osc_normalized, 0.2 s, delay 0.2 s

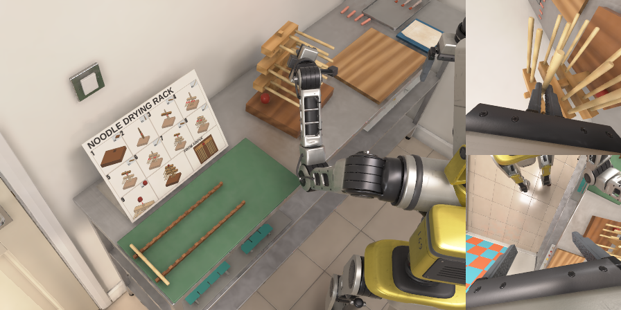R 340 29 445, 0 0 -100, 0 100 0, 110. L 559 405 273, 90 17 -41, -44 24 -87, 9. Base. Camera -570 426 1253, 58 10 -81, 17 -99 0

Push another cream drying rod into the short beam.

[0.000, 0.000, 0.000, 0.000, 0.000, 0.000, -1.00, 0.005, 0.030, -0.001, -0.015, -0.001, -0.008, 1.00, 0.000, 0.000, 0.000]
